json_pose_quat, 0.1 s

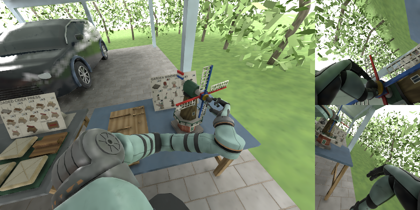R 331 -439 241, 21 35 -91, 87 35 34, 75, tips 13 -4 105, 18 83 105, 4 83 105. L 522 197 351, 32 95 0, -91 31 -26, 12, tips 13 -21 105, 13 -54 106, 6 -38 55. Base. Head 48 36. Camera 111 63 667, 47 60 -65, 74 -67 -9
{"right": {"position": [0.331, -0.439, 0.241], "rotation": [0.007, -0.529, -0.822, -0.210], "gripper": 0.075, "thumb": [0.013, -0.004, 0.105], "index": [0.018, 0.083, 0.105], "middle": [0.004, 0.083, 0.105]}, "left": {"position": [0.522, 0.197, 0.351], "rotation": [0.625, -0.483, 0.516, 0.332], "gripper": 0.012, "thumb": [0.013, -0.021, 0.105], "index": [0.013, -0.054, 0.106], "middle": [0.006, -0.038, 0.055]}, "base": [0.000, 0.000, 0.000], "head": [0.838, 0.629]}

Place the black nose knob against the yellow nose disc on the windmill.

{"right": {"index": [0.018, 0.082, 0.105]}, "left": {"position": [0.524, 0.201, 0.351], "rotation": [0.623, -0.484, 0.520, 0.326], "gripper": 0.000, "thumb": [0.013, -0.027, 0.103], "index": [0.014, -0.048, 0.104], "middle": [0.006, -0.038, 0.056]}, "head": [0.836, 0.629]}
